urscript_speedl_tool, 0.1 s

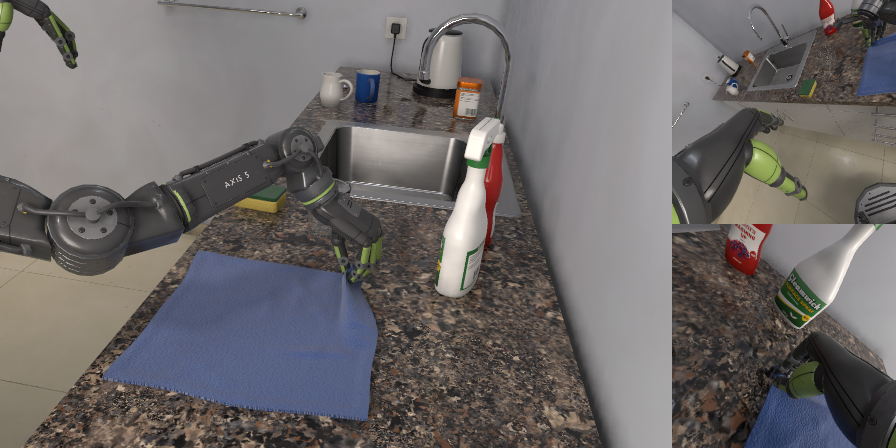R 59 483 808, 1 100 5, 99 -1 -15, 0, tips 14 36 125, 20 50 126, 4 51 125, -13 47 121, -27 49 109. L -474 219 950, 0 100 0, -82 0 -58, 96, tips 15 12 123, 21 -106 124, 4 -106 125, -13 -107 122, -28 -104 102. Camera 504, 3 45 89, 100 -6 0

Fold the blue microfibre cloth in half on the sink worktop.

speedl(in_tool([0.010, -0.053, -0.096, 0.04, -0.10, 0.00]), a=5) # right
rq_move(255) # right
set_thumb([0.000, 0.000, 0.000]) # right
set_index([0.000, 0.000, 0.000]) # right
set_middle([0.000, 0.000, 0.000]) # right
set_ring([0.000, 0.000, 0.000]) # right
set_little([0.000, 0.000, 0.000]) # right
speedl(in_tool([0.000, 0.000, 0.000, 0.00, 0.00, 0.00]), a=5) # left
rq_move(0) # left
set_thumb([0.000, 0.000, 0.000]) # left
set_index([0.000, 0.000, 0.000]) # left
set_middle([0.000, 0.000, 0.000]) # left
set_ring([0.000, 0.000, 0.000]) # left
set_little([0.000, 0.000, 0.000]) # left
